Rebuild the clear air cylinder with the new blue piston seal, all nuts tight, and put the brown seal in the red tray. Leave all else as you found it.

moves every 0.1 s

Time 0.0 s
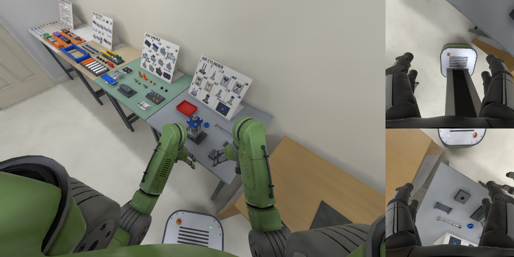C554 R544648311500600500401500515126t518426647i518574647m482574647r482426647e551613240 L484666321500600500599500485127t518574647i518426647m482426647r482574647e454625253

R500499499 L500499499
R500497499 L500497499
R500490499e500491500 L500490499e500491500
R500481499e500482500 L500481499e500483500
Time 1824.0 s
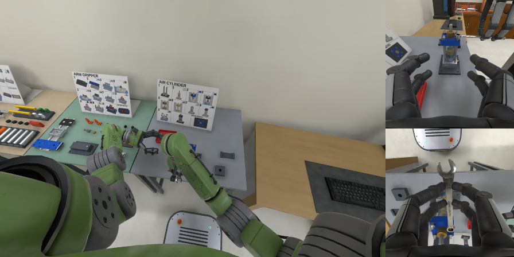C554 R486667310500600500401500516008t518487646i518510646m482510646r482488646e535628255 L454668348595526485485500401072t518544647i518456647m482457647r482544646e428615298

R501491499
R501491499e499492501
R501491499
hold
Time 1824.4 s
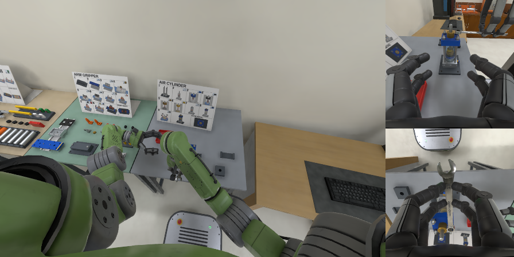C554 R486664311500600500401500516008t518487646i518510646m482510646r482488646e535626255 L454669348595526485485500401072t518544647i518456647m482457647r482544646e428615298

hold
hold
R501496499
R501493498500499500500
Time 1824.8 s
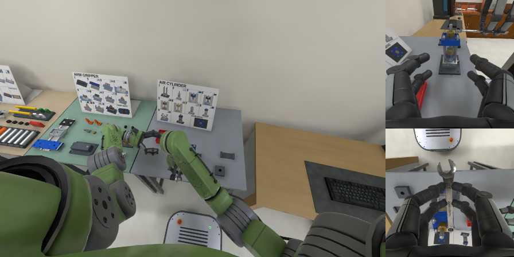C554 R486664311500600500401500515008t518487646i518510646m482510646r482488646e535625255 L454669348595526485485500401072t518544647i518456647m482457647r482544646e428615298

R502488498500498500500
R504483498500497500500
R509481501500494500500
R514482504499492500500
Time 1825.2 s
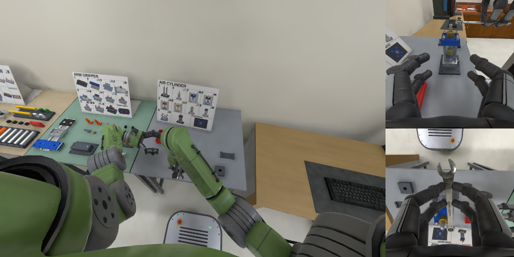C554 R488658311500600500401500510008t518487646i518510646m482510646r482488646e535621255 L454669348595526485485500401072t518544647i518456647m482457647r482544646e428615298

R518486509499489500500t499536478i501454461m501455464r501547463
R522490513500487500500
R526496515500485500500
R529499517500483500500
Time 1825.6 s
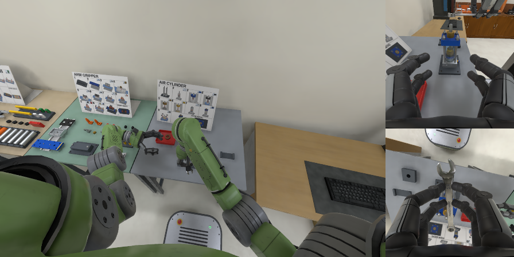C554 R496654316500600499400499492008t517486646i518510646m482510646r482488646e538617256 L454669348595526485485500401072t518544647i518456647m482457647r482544646e428615298

R531500518500483500500
R531500519501483500500
R530500518501483500500
R529500518501483499500
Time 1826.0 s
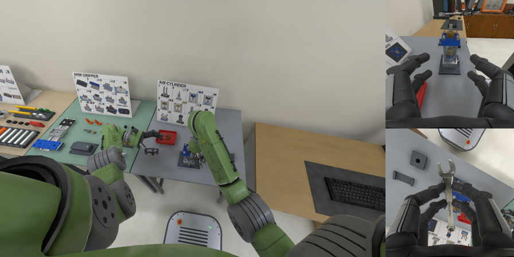C554 R508654324499600499405499468008t517486646i518510646m482510646r482488646e541615258 L454669348595526485485500401072t518544647i518456647m482457647r482544646e427615298

R529500518501483499500
R529501518500483500500
R529501518500484500500
R528502519501484500500
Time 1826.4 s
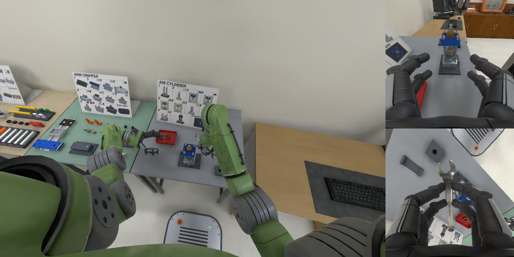C554 R522655333499600499417499444008t517486646i518510646m482510646r482488646e544613261 L454669348595526485485500401072t518544647i518456647m482457647r482544646e427615298

R526505520501484499500
R523509520501484499500
R519512521501485500500
R516516522501486500500
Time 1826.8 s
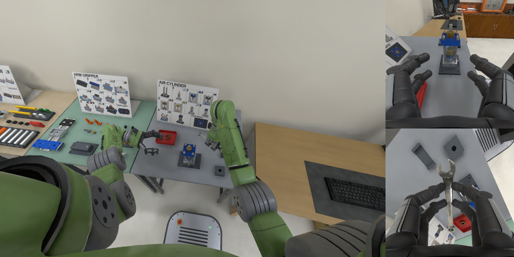C554 R530659342500600499432499426008t517486646i518510646m482510646r482488646e545612267 L454669348595526485485500401072t518544647i518456647m482457647r482544646e427615298

R514518523501486500500
R514519524501486500500
R514519524501486500500
R513520523501486500500
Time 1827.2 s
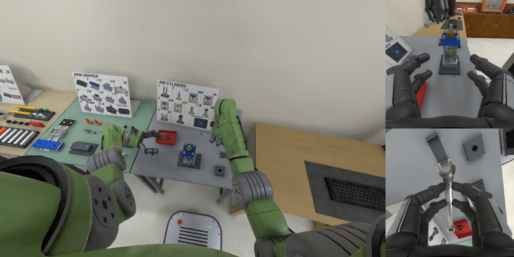C554 R536668352500600498449499414008t517486646i518510646m482510646r482488646e546613275 L454669348595526485485500401072t518544647i518456647m482457647r482544646e427615297

R513520523501486500500
R514520524501487500500
R514520524502487501500t501535478i500454460
R513520522502487501500
